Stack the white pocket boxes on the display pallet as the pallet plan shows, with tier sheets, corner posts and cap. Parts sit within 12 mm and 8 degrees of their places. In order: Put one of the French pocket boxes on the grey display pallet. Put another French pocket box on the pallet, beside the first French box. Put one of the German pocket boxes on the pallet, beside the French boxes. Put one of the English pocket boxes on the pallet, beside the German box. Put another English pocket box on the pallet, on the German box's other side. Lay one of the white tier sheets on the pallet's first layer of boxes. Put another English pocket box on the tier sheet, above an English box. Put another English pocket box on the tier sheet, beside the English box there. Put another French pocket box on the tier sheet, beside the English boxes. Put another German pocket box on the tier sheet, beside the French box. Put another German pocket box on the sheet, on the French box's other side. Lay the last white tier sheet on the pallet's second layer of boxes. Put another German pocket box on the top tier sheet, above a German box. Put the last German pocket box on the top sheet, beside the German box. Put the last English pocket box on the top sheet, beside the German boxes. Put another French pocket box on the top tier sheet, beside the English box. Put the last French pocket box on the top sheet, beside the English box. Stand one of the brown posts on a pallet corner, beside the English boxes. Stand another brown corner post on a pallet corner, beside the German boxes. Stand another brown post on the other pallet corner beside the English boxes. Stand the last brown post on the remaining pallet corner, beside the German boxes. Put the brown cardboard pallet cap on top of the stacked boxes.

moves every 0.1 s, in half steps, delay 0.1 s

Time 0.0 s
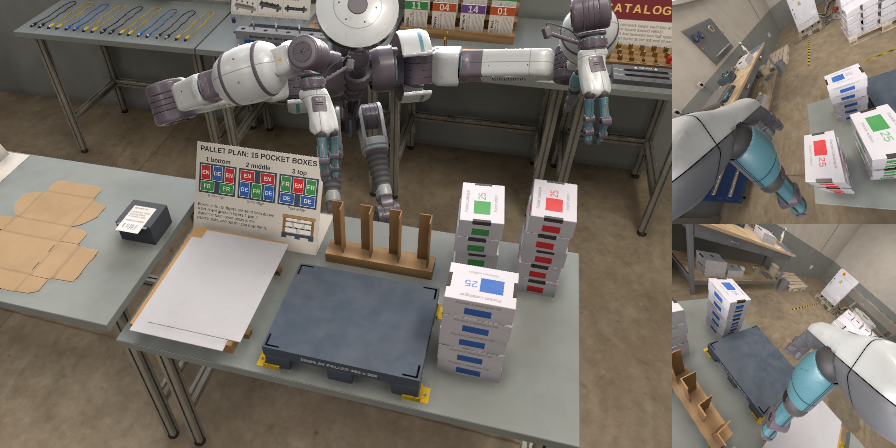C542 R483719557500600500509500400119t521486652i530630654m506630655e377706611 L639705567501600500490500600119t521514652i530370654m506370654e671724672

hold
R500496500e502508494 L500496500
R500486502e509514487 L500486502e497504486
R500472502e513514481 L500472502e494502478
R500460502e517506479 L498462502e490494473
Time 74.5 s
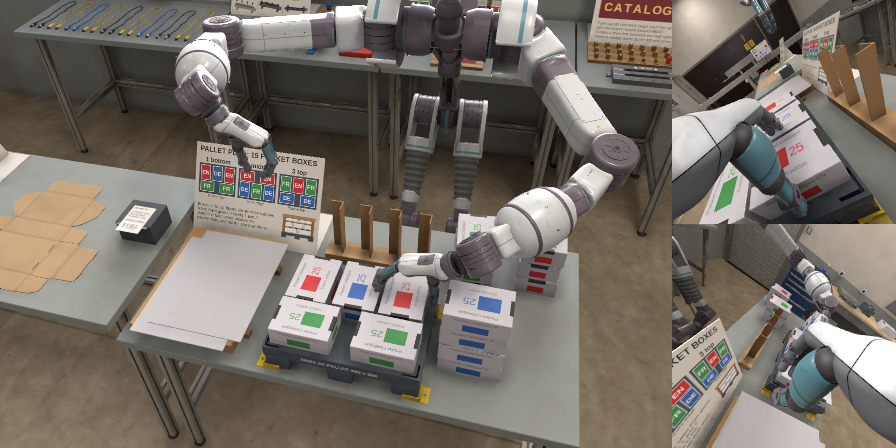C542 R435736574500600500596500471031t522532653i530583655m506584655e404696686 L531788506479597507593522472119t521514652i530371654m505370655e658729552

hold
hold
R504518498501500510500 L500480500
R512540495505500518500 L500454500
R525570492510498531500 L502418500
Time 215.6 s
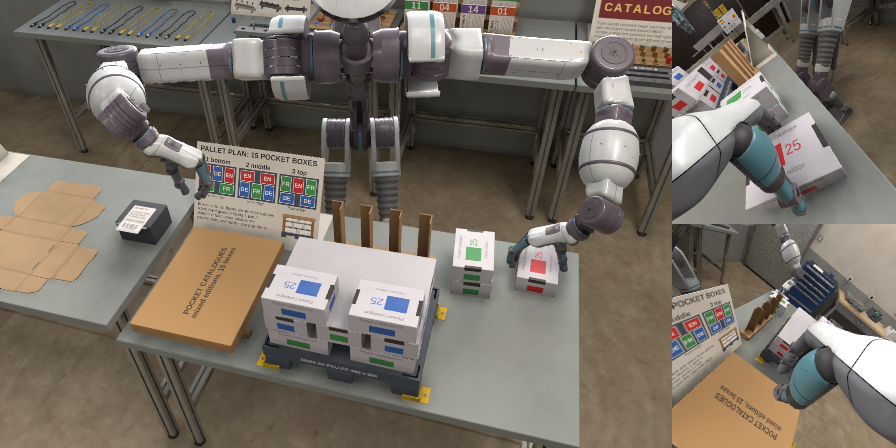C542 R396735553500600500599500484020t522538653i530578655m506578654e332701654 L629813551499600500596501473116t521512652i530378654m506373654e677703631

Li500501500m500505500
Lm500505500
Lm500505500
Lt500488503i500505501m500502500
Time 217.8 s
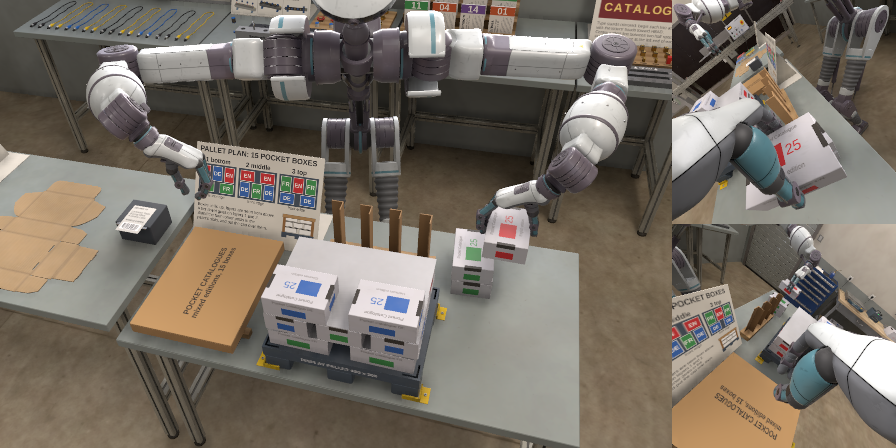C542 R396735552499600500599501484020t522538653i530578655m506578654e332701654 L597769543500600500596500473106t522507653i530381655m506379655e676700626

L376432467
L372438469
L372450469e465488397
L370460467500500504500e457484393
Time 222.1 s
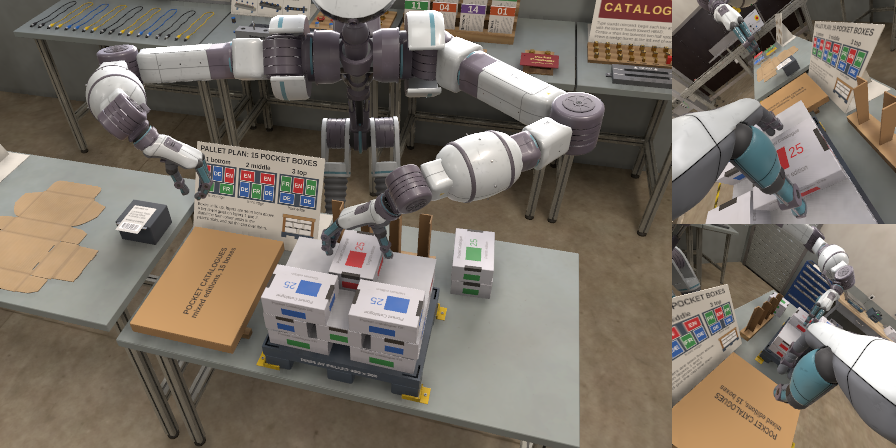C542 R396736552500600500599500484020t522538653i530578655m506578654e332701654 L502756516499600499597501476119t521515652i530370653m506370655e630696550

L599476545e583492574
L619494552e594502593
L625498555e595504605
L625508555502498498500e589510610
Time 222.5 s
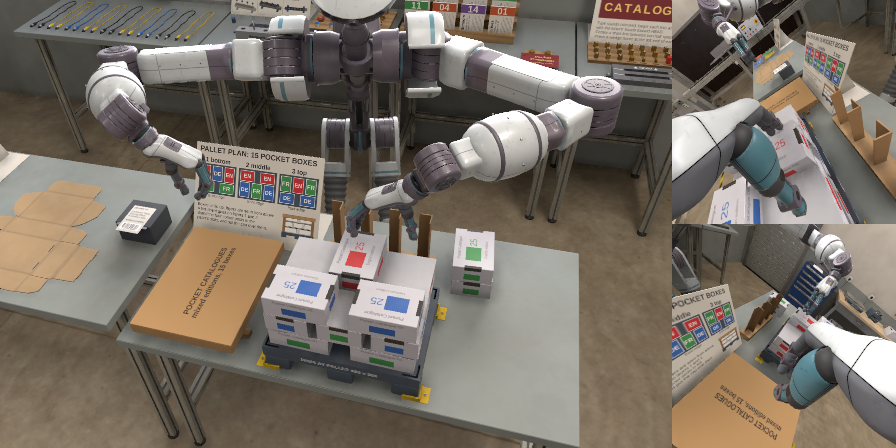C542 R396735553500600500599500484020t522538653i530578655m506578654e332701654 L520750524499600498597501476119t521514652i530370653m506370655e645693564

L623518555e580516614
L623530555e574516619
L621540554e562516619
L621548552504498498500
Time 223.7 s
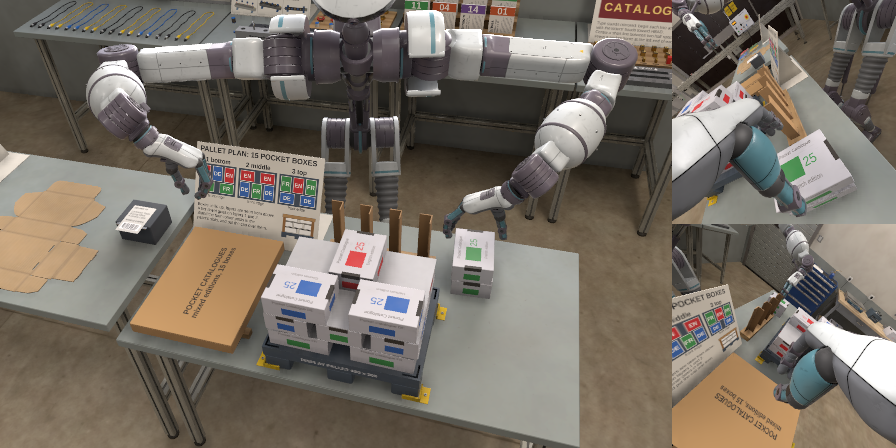C542 R396735553500600500599500483020t522538653i530578655m506578654e332701655 L581781551499600500598501478119t521514651i530370653m506370655e676702624

L502520502
hold
hold
hold
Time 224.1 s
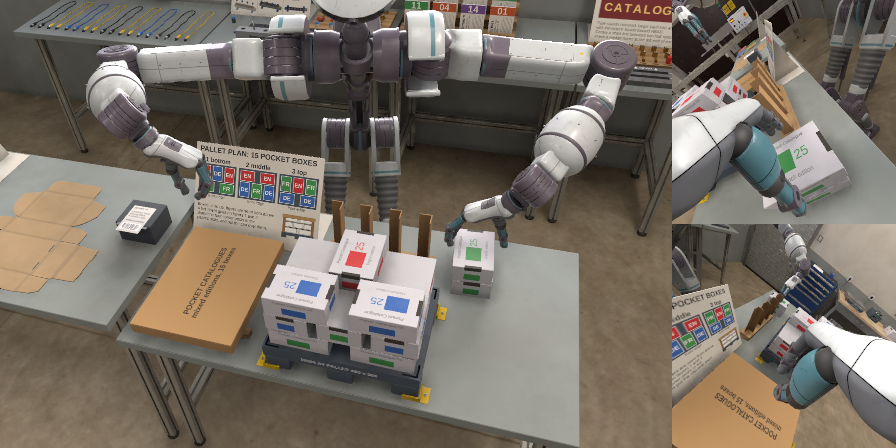C542 R396735553500600500599500484020t522538653i530578655m506578654e332701654 L583789552500600500598500478119t521514651i530370653m506370655e675702623

L500500500
hold
L498504502
L496518504500494500500
L494532504500492500500
L494540504500494500500
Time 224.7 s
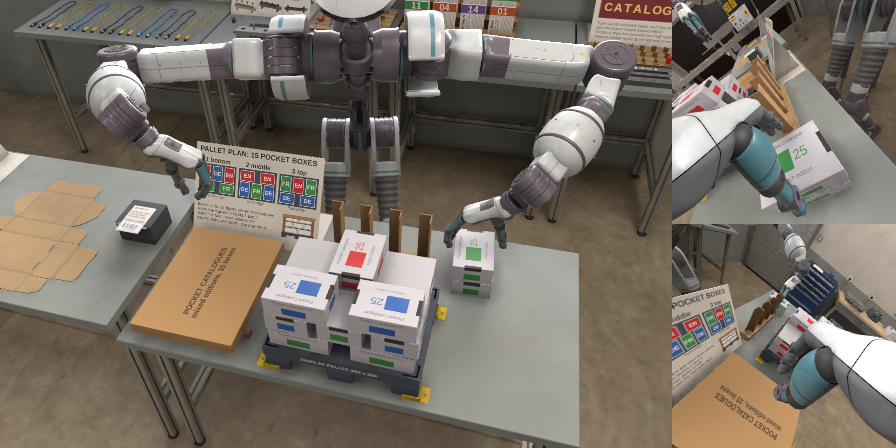C542 R396735553500600500599500484020t522538653i530578655m506578654e332701654 L582791552500600500598500481119t521514651i530370653m506370655e675703623

L496538502500496500500
L498532500
L500522500
L500512500
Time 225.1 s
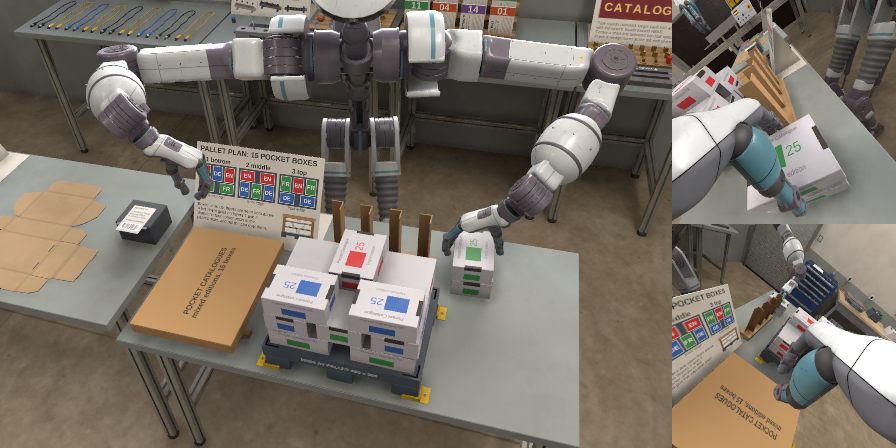C542 R396735553499600500599501484020t522538653i530578655m506578654e332701654 L582798552500600500599500483119t521514651i530370653m506370655e675704622

hold
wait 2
Lt500491502i500507502m500502500
Lt500489502i500509502m500504500
Li500507501m500504500
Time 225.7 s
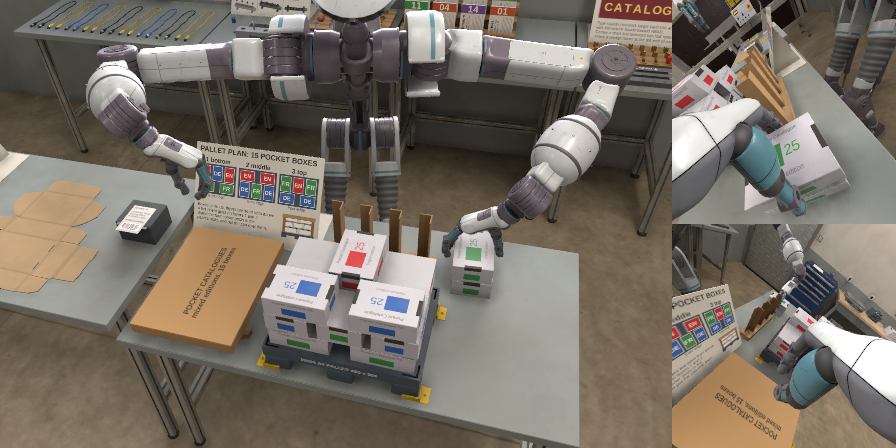C542 R396735553500600500599500484020t522538653i530578655m506578654e332701654 L582799552500600500599500483119t521512652i530372654m506371655e675705621

Lt500498501i500499500m500504500
Lm500504500
Lm500504500
Lt500498500m500505500
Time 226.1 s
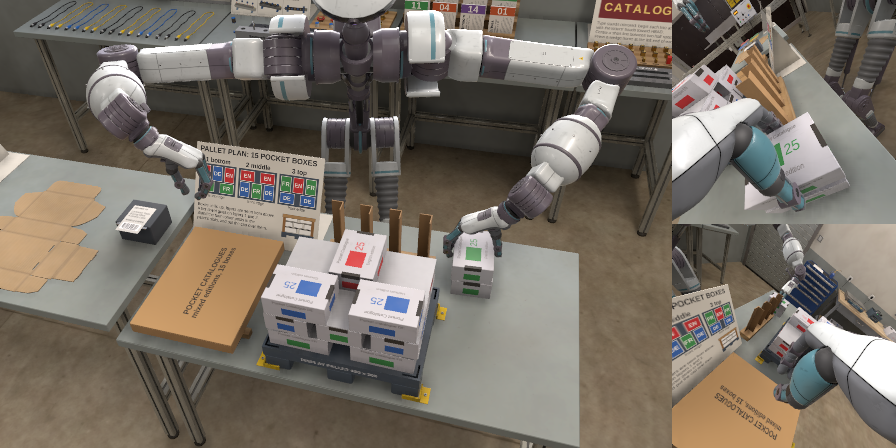C542 R396735553499600500599501484020t522538653i530578655m506578654e332701654 L582799552500600500599500483114t521509653i530373654m506376655e675705622

Lt500495501i500503501m500501500
Lt500481503i500512503m500504500
Lt501467504i500520504m500509501
L500500500t501461503i500524504m500512501
Lm500512500
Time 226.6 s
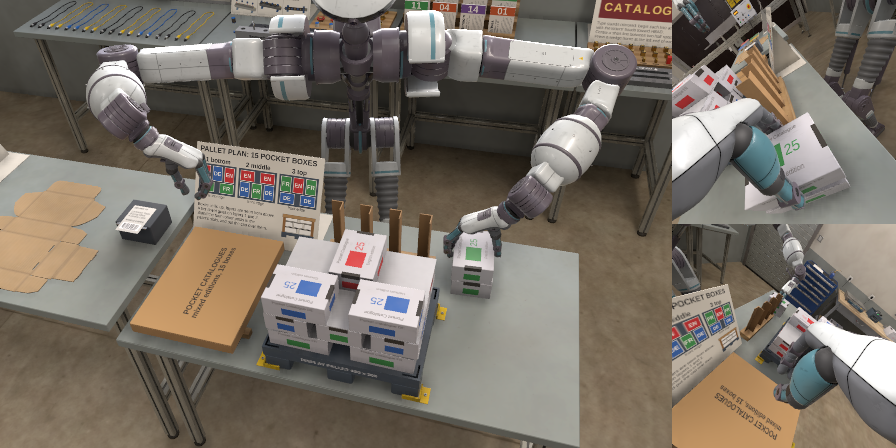C542 R396735553500600500599500484020t522538653i530578655m506578654e332701654 L582799552500600500599500483111t521507653i530375655m506378655e675705622

hold
Lt501464502
Li499522503
Lt500478503i499513503m500507500
L498500500t500497501i500502501m500501500
L498498500t500501500i501500500m500499500
Li500501500
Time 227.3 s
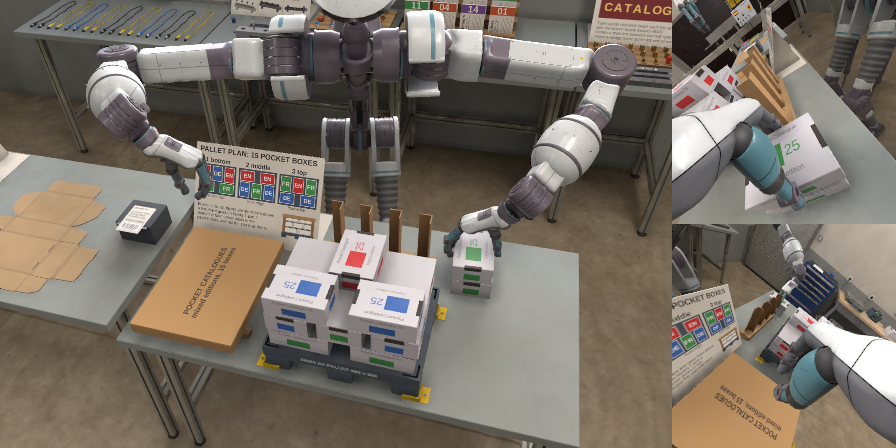C542 R396735553500600500599501484020t522538653i530578655m506578654e332701654 L582799552500600500599500483113t521509653i530374655m506378655e675705622

Lt500498500m500498500
Lt500498501i500501500
Lt500500501i500499500m500496500
Lt500502500i500498499m500494500
Li500496499
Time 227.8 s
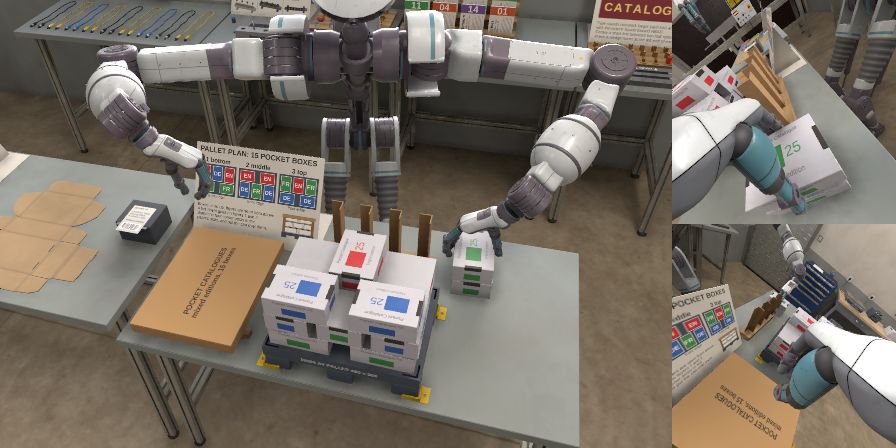C542 R396735553500600500599500484020t522538653i530578655m506578654e332701654 L581799552500600500599500483118t521513652i530374655m506375655e675705621

L500502500500498500500t501501500i500496499
L500504500500496500500i500496499
hold
Li499500500
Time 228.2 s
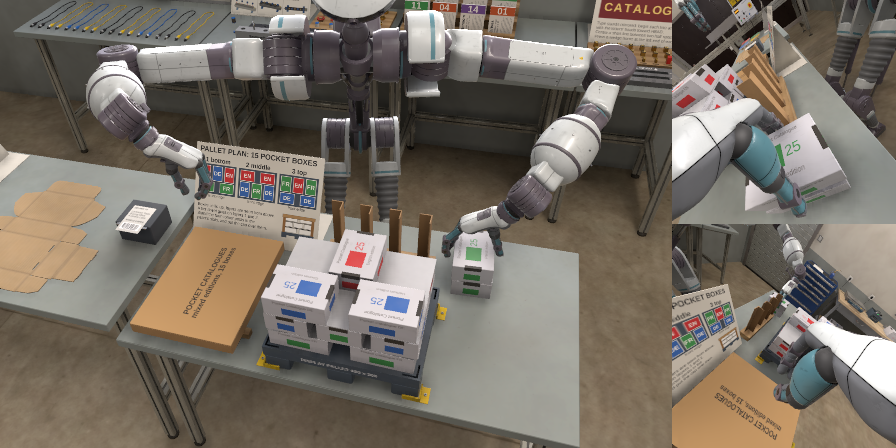C542 R396735553500600500599500484020t522538653i530578655m506578654e332701654 L581799552500600500599500484119t522514652i530370653m506370655e675704622

Li499500500
Li500499500
Lt499493502i500503501m500502500
Lt499490502i500505501m500504500
Lt500496501i500505501
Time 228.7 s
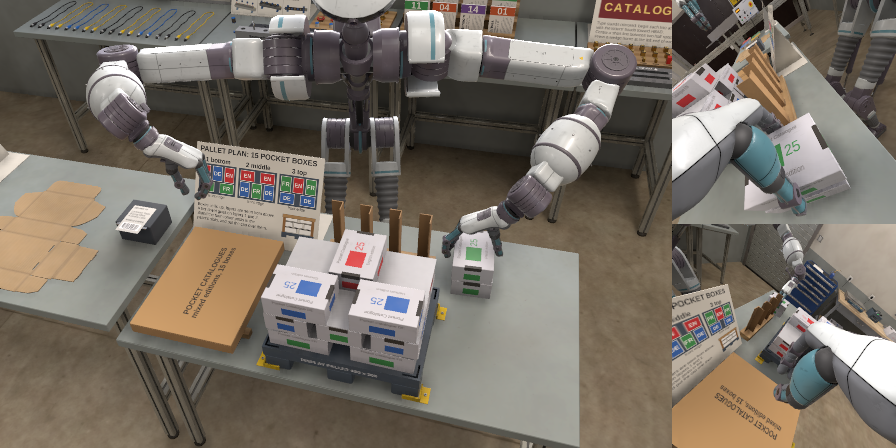C542 R396735553500600500599500484020t522538653i530578655m506578654e332701654 L581799552500600500599500485119t522512652i529373654m506372655e675704622

L500500500i500499500m500504500
Lm500504500
Lm500504500
Lm500504500
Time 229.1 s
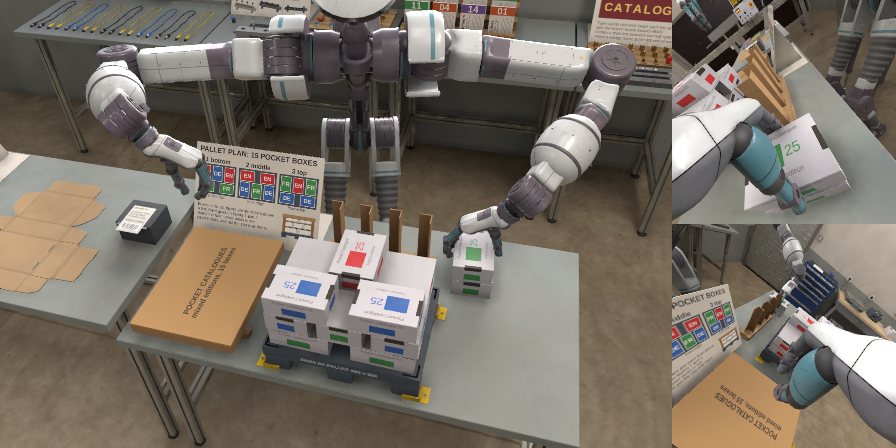C542 R396735553500600500599500484020t522538653i530578655m506578654e332701654 L581799552500600500599500485117t522512652i529373654m506377655e675704622

Lm500504500
Lt500487503i500506502m500502500
Lt500473504i500515504m500506500
Lt501460503i500523504m500511500
Lt501461503m500512500
hold
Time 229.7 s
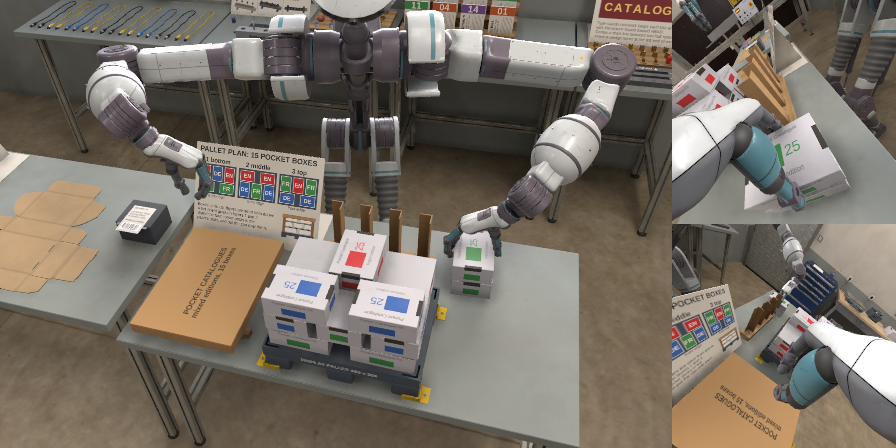C542 R396735553500600500599501484020t522538653i530578655m506578654e332701654 L582799552500600500599500485112t522508653i530374655m506379655e675704622

hold
L500500500t501467503i499519504m500509500
L500498500t500487503i500507502m500504500
Lt500501500i500499500m500499500
hold
Lt500499500i500498499m500499500
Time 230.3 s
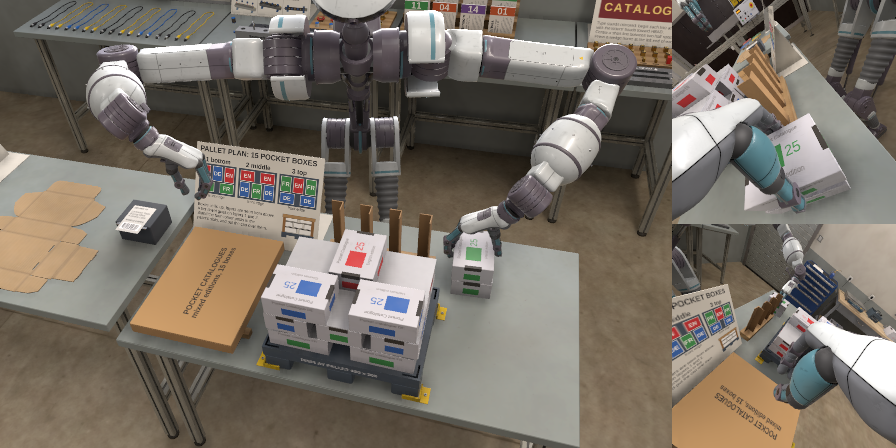C542 R396735553500600500599501484020t522538653i530578655m506578654e332701654 L581799552500600500599500485114t521511653i530375655m506379655e675704622

Lt500499500m500499500
Lt500501500m500498500
Lt500503499m500496500
L502502500500498500500i500498499
hold
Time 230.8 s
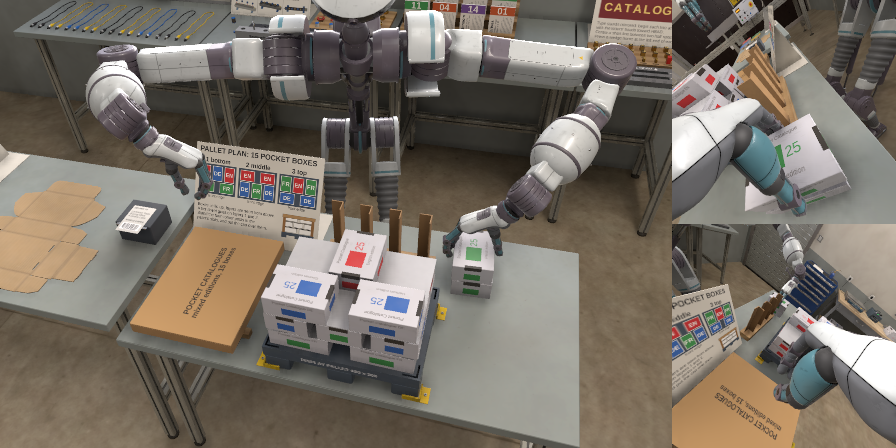C542 R396735553500600500599500484020t522538653i530578655m506578654e332701654 L581799552500600500599500485119t521514652i530374655m506376655e675704622

L504502498500498500500i500497499
hold
Lt500499500i500497499
hold
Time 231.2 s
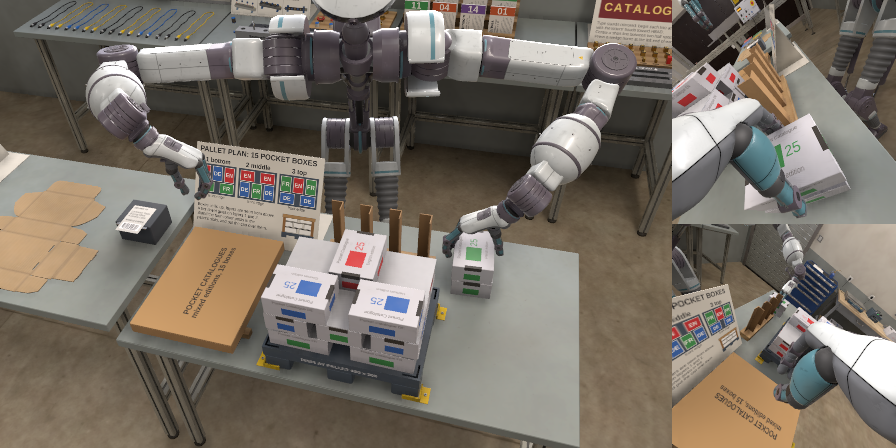C542 R396735553500600500599500484020t522538653i530578655m506578654e332701654 L581799552500600500599500486119t521515651i530373654m506374655e675704622

L500502500t500497501i500498499
Lt500490502i500499500m500503500
Lt500489502m500504500
Lt500496501i500499500
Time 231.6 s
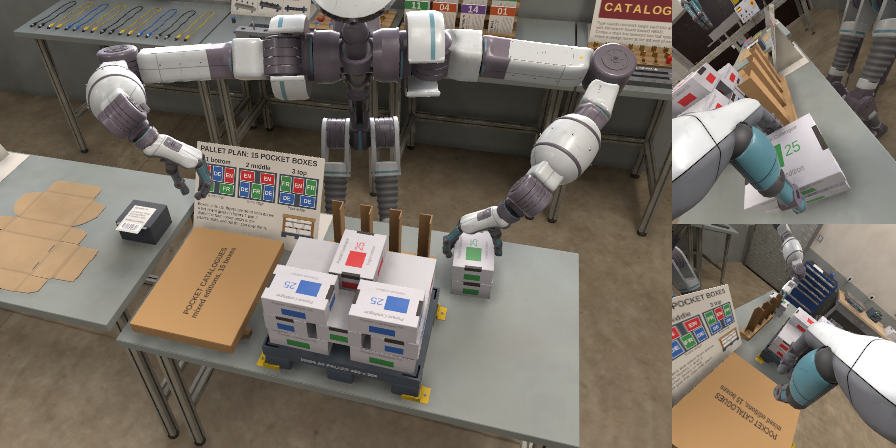C542 R396735553500600500599500484020t522538653i530578655m506578654e332701654 L582799552500600500599500486115t522509652i530372654m506376655e675704622

Lm500499500
Lt500484503i500510503m500504500
Lt501468503i499518504m500509500
Lt501458501i499523504m500512500
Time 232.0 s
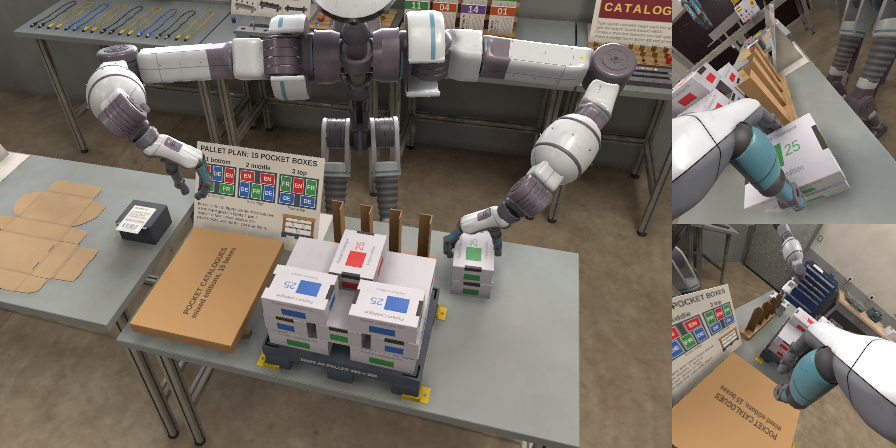C542 R396735553500600500599500484020t522538653i530578655m506578654e332701654 L582799552500600500599500486112t522508653i530374655m506377655e675704622

hold
Lm500512500
Lt501462501m500513500
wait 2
L496478500
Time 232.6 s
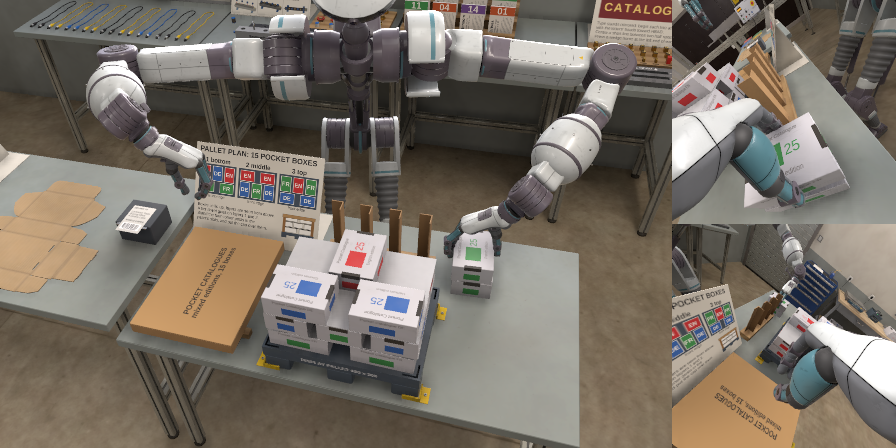C542 R396735553499600500599501484020t522538653i530578655m506578654e332701654 L582799552500600500599500486108t522505653i530376655m506377655e675704622

L494452500
L490414497
L484384497
L474368496
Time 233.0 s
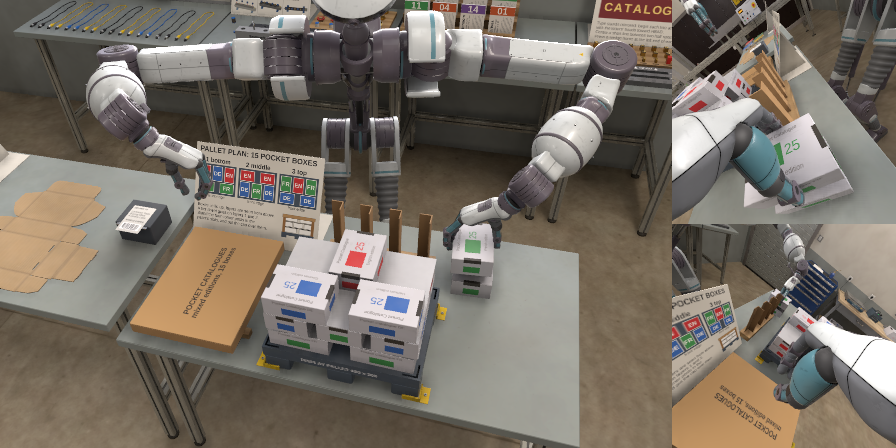C542 R396735552499600500599501484020t522538653i530578655m506578654e332701654 L580788552500600500599500486107t522504653i530376655m506377655e676703624

L462368493
L447376488e496482468
L433384485e490478443
L413400482502502502500e481480421
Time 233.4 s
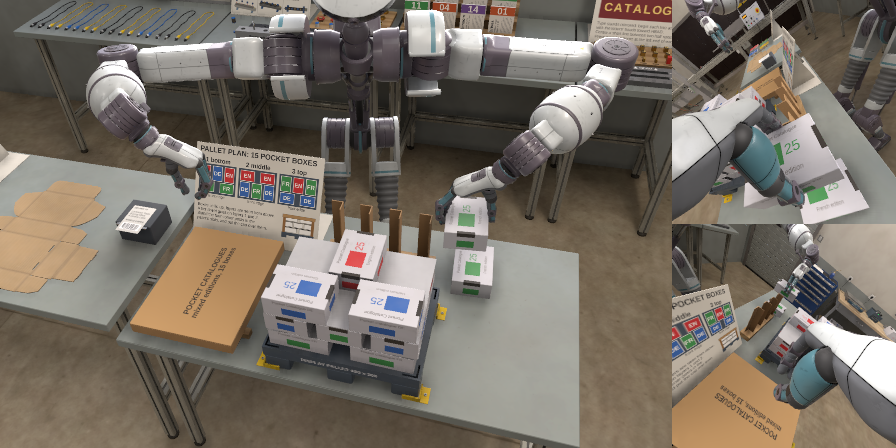C542 R396735553499600500599501484020t522538653i530578655m506578654e332701654 L574766551501600500599499486107t522504653i530376655m506377655e675700623

L395414481e473480398
L381424478500502502500
L381444478500502500500
L377450475
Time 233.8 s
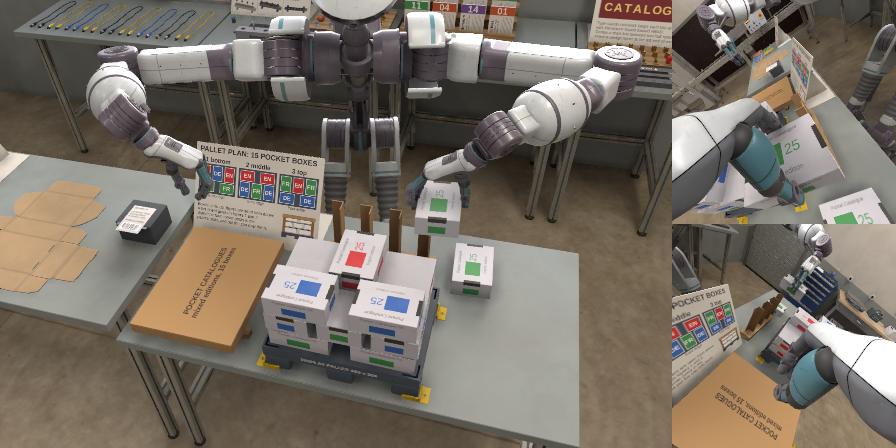C542 R396736553499600500599501484020t522538653i530578655m506578654e332702654 L551747547501600500599499485107t522504653i530376655m506377655e670695604

L375464475500502502500e430476375
L371478475t500464501e426476381
L369488475498504502500e416478382
L367496475e406484385
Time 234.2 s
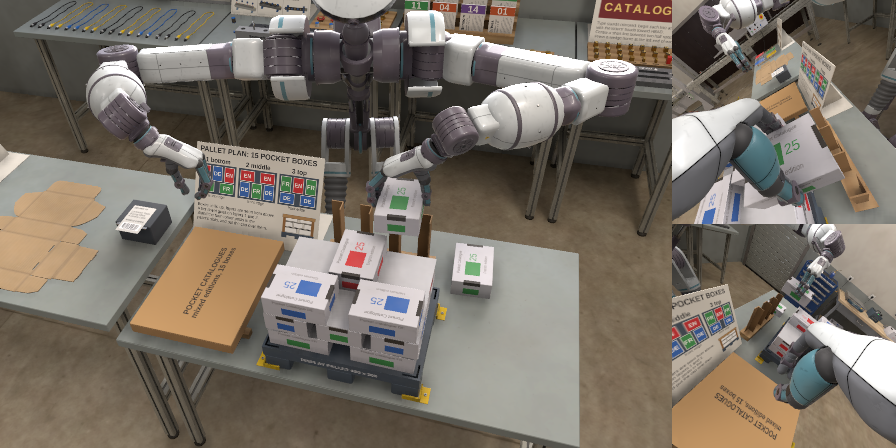C542 R396735552499600500599501484020t522538653i530578655m506578654e332701654 L526741542501600501599499484107t522504653i530376655m506377655e656690578

L367496475498504502500e401482393
L369496475e398484403
L369498475500502504500e392488410
L369498477e387490418
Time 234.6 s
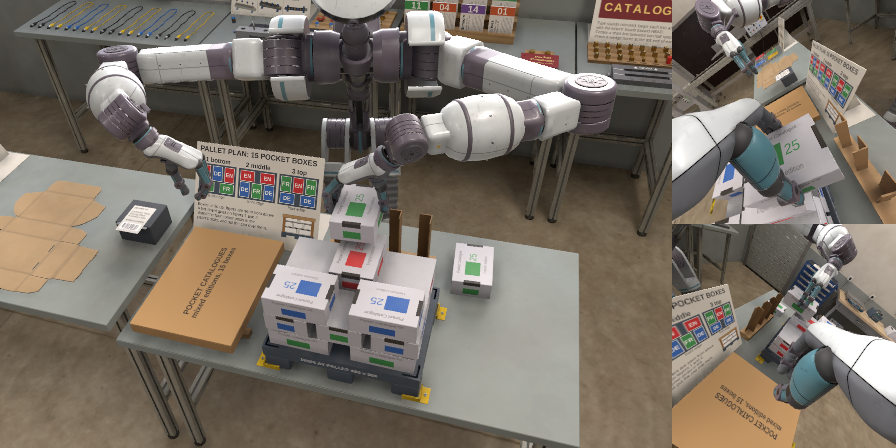C542 R396736552499600500599501484020t522538653i530578655m506578654e332701654 L503741537502600500598498481107t521504653i530376655m506376655e636687555

L371500475498502502500e387492426
L379508478498502502500e390500436
L391520478e401504449
L421548485498502502500e428518465
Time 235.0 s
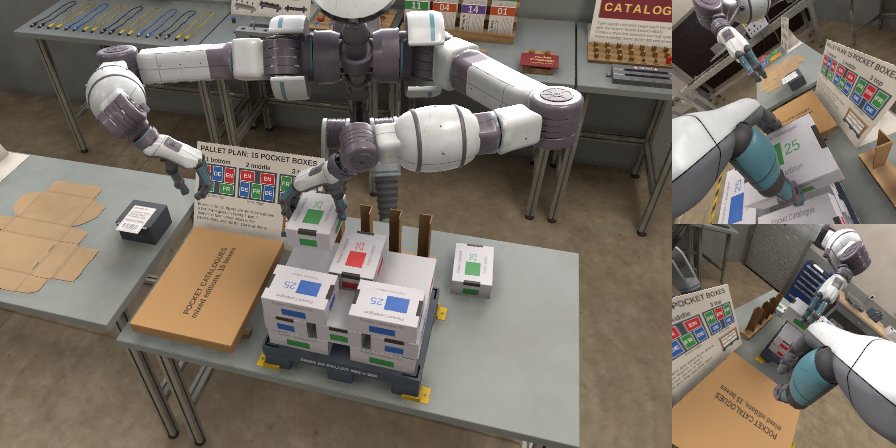C542 R396735552499600500599501484020t522538653i530578655m506578654e332701654 L476741532501600501598499480107t521504653i530376655m506376655e612685539

L451568489e451534477
L480572493e479538489
L496562498e496534496
L502528498e502516500
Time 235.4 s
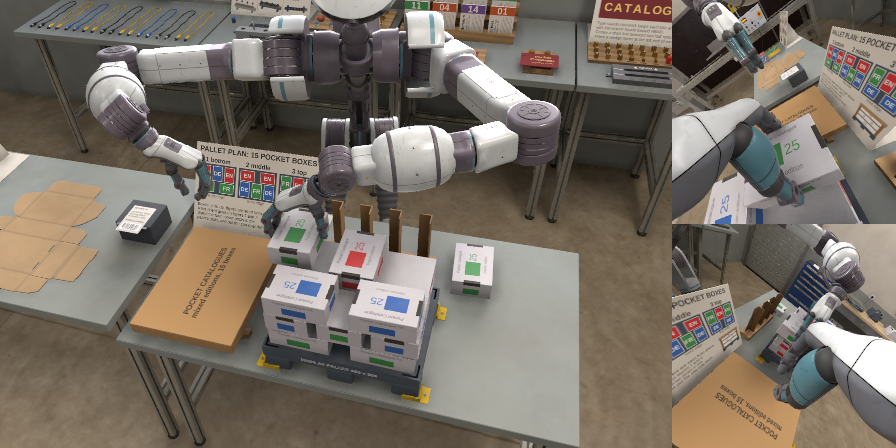C542 R396736552499600500599501484020t522538653i530578655m506578654e332701654 L464756530502600501598499479107t521504653i530376655m506376655e600691533

L502512500e502508500
Le506500502
Li500519504m500515501
hold
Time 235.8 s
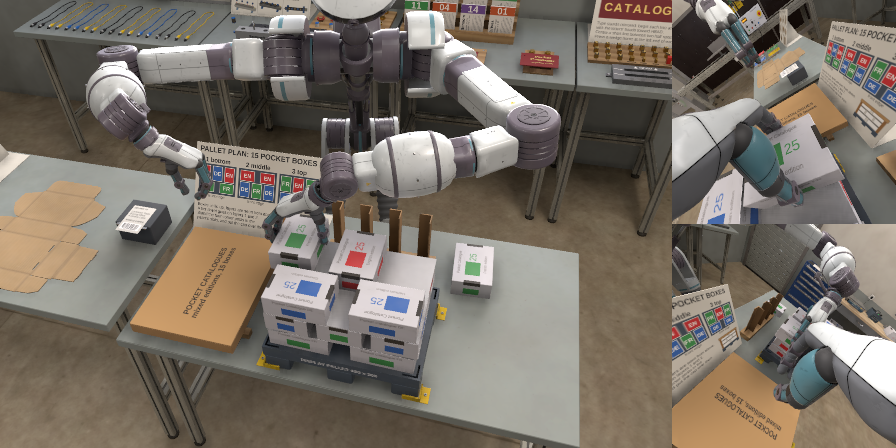C542 R396735553500600500599500484020t522538653i530578655m506578654e332701654 L464758530501600500598499479107t521504653i530376655m506376655e600693533

hold
hold
hold
L513504487502500502500
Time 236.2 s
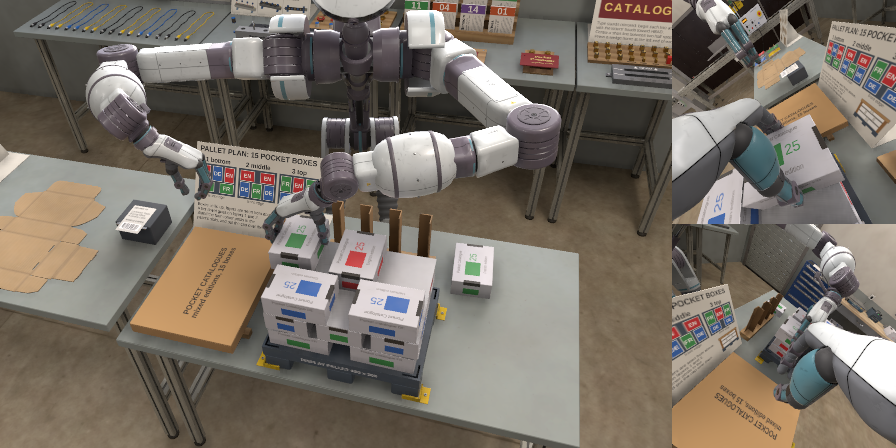C542 R396736552500600500599500484020t522538653i530578655m506578654e332701655 L464759530501600500598499479108t521504653i530375655m505377655e600693534

L524512474502500504500
L524518474
L513516485e510512503
L502508496500500500500e502502500
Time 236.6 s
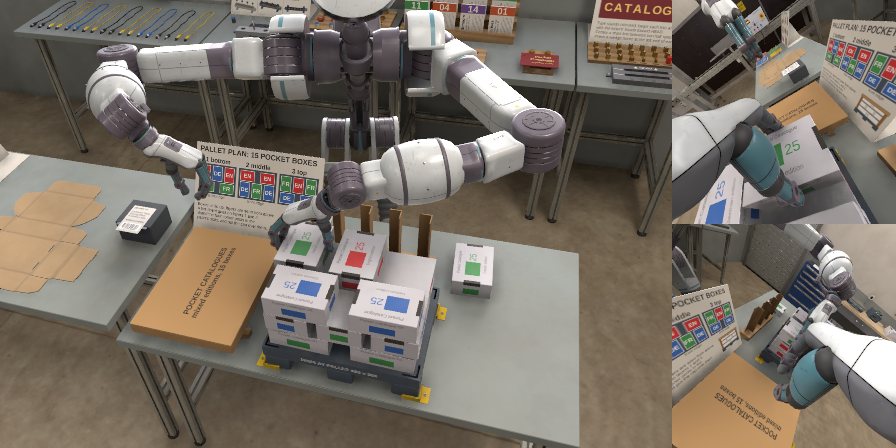C542 R396735552500600500599501484020t522538653i530578655m506578654e332701655 L468762525498600501598502479108t521504653i530375655m505377656e603697535

L500502500e500498500
Le498498500
hold
L500506500t501472502i499515503m500510500
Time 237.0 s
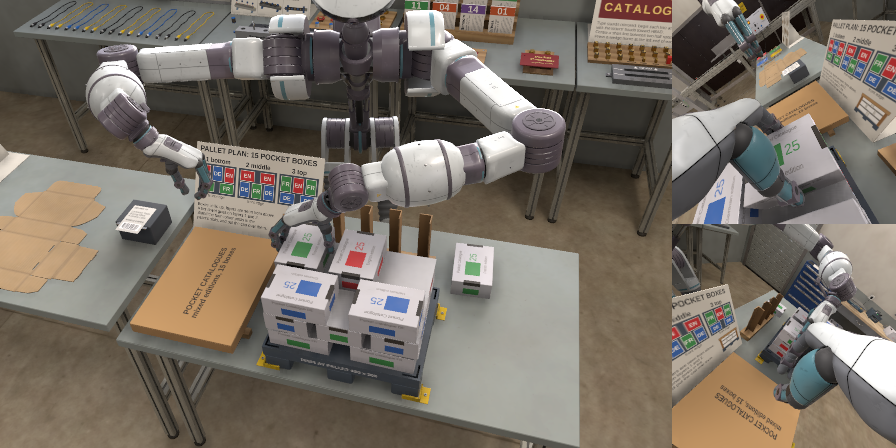C542 R396735553500600500599500484020t522538653i530578655m506578654e332701654 L468762525498600501598502479108t521504653i530375655m506377656e604698535

Lt500491501i500505501m500504500
L500504500t500501500i500501500m500499500
Li501500500
Lt500499501i500499500
L502504498500500498500t500499501m500498500
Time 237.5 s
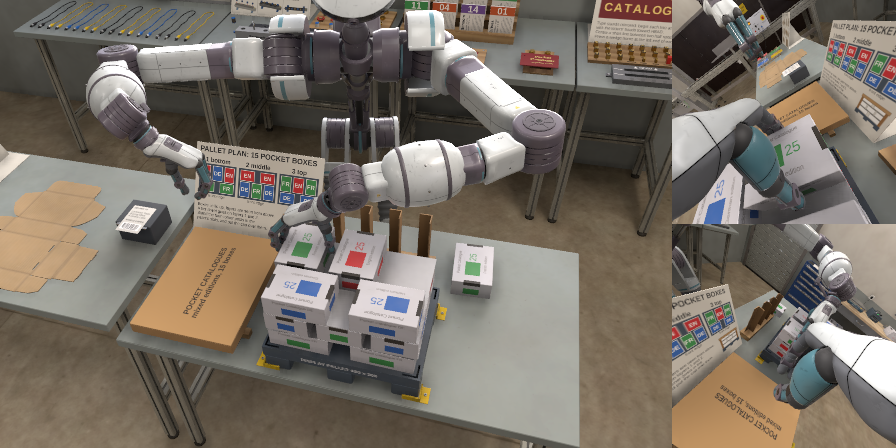C542 R396736553500600500599500484020t522538653i530578655m506578654e332701654 L468762525497600501598503479113t521508653i530375655m506376656e604698535

Lt500500501m500496500
L498500500499502492500t500504499i500499500m500496500
L494496502495504484500t501505498i500498499m500497499
L492494501494508478500t501505498m500498499e453452483
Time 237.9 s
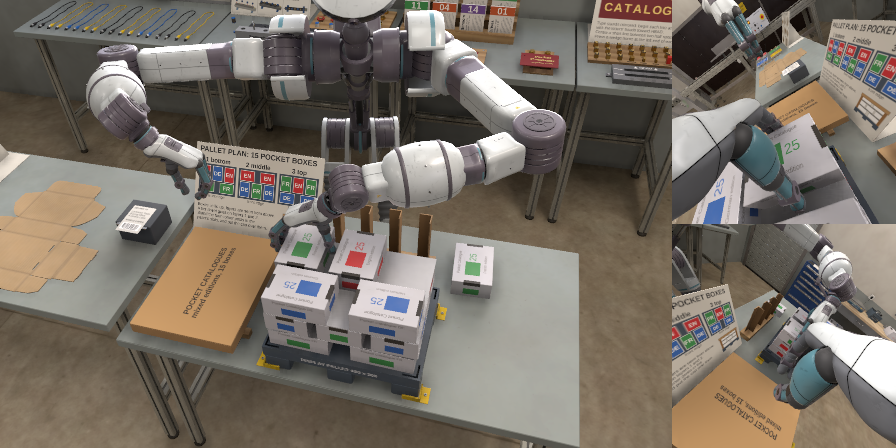C542 R396735553499600500599501484020t522538653i530578655m506578654e332701654 L468762525499600501598501479118t521511653i530372654m505372656e603697535

L492492501492508475500t500502499i500498499
L492492501492508475500t500500501i500497499
L496492500493508479500i500496499m500499500
L506494496495506486500i500495498
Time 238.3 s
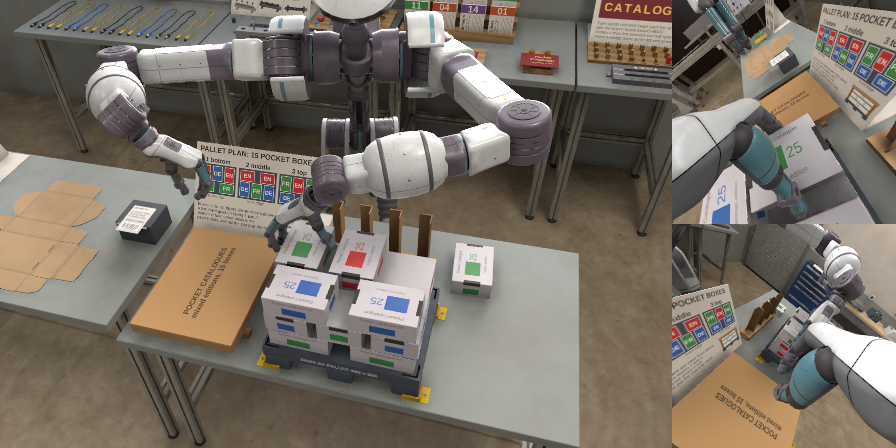C542 R395736553499600500599501484020t522538653i530578655m506578654e332701654 L467761525515599496595485474119t521514652i530373654m505370655e593688531

L516496495i500498500
L522498494498500496500
L522498494500500498500i500502501
L514494495
